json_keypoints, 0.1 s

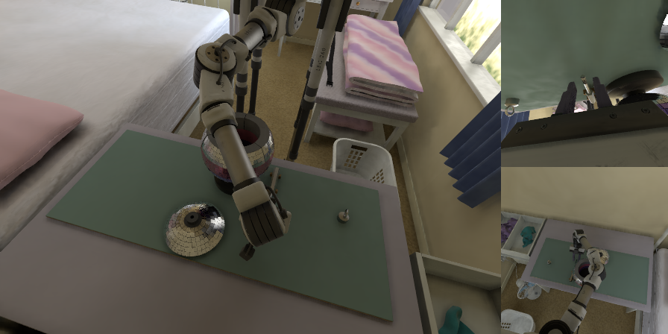R 744 95 43, -58 0 -82, 0 -100 0, 32. Base. Camera 1069 97 604, -64 -12 -76, -26 96 7
{"arm": {"points": [813.9, 95.0, 141.1, 744.5, 121.2, 43.3, 744.5, 69.6, 43.1]}, "base": [0.0, 0.0, 0.000]}

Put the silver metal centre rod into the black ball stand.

{"arm": {"points": [810.8, 94.8, 136.2, 741.5, 121.1, 38.4, 741.5, 69.5, 38.2]}, "base": [0.0, -0.1, 0.000]}
